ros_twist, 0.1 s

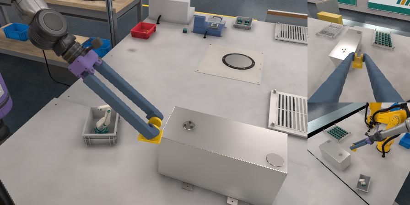R 1027 -101 329, 69 12 -71, 17 -99 0, 44. Camera 1256 -675 912, -28 73 -63, 93 37 0

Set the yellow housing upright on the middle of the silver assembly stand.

twist: {linear: {x: 0.192, y: 0.122, z: 0.017}, angular: {x: 0.00, y: 0.00, z: 0.00}}
gripper: {position: 0.035}
